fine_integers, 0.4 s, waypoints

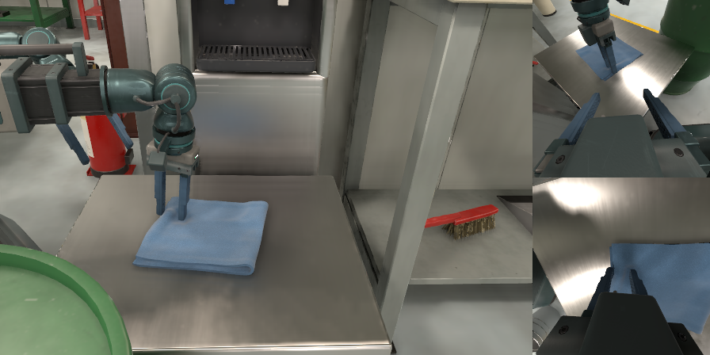R 412 -424 449, -7 10 -99, 51 -85 -12, 31. L 380 -274 532, 0 -77 -64, -100 0 0, 80. Camera 56 -971 909, 64 57 -52, 68 -74 3
41204,-42415,44890,-29216,-8066,570,3068,38017,-27423,53202,17043,-17042,7972,8000

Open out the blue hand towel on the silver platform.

41111,-42212,44886,-28970,-7999,628,2507,38038,-27449,53178,17054,-17049,7954,8000
